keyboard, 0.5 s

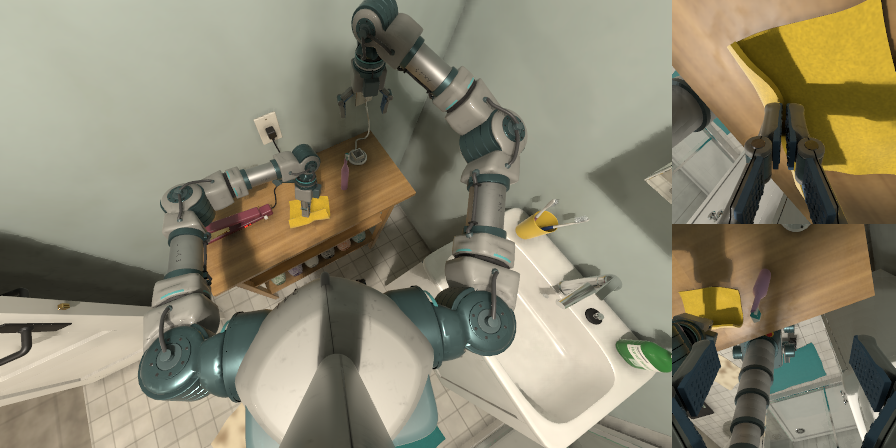R 71 510 510, 0 100 0, 99 0 14, 96. L -103 800 352, -8 94 -33, 22 34 92, 3. Base. Head -8 69. Camera 1666, 0 93 36, 100 0 0

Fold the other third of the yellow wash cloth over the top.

R> d1 L> f12 w17 k7 e1 j2 z2
